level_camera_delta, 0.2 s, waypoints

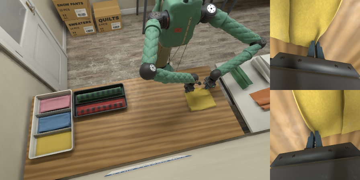R 519 1258 584, 3 99 -14, 22 -14 -97, 4. L 724 1258 623, 3 99 -14, -22 14 96, 5. Base. Camera 1272, 1 90 43, 100 -1 0

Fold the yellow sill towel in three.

R500502499500500500501 L501501497500500500501
